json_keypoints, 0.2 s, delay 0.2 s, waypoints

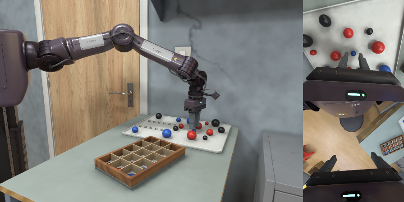R 307 17 470, 0 0 -100, 0 100 0, 110. L 300 780 39, 0 0 -100, 39 -92 0, 32. Base. Camera 1013 222 336, -88 43 -21, 44 90 1
{"right": {"points": [307.7, 16.7, 589.8, 307.4, -48.4, 469.9, 307.4, 81.6, 469.8]}, "left": {"points": [300.6, 780.8, 159.2, 310.4, 756.2, 39.2, 290.2, 804.4, 39.1]}, "base": [0.0, 0.0, 0.000]}

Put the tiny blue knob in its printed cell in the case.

{"right": {"points": [307.2, 16.4, 590.0, 307.0, -48.6, 470.0, 306.9, 81.4, 470.1]}, "left": {"points": [300.5, 781.0, 143.9, 309.9, 756.6, 23.9, 289.8, 804.7, 23.8]}, "base": [-0.6, -0.3, 0.000]}
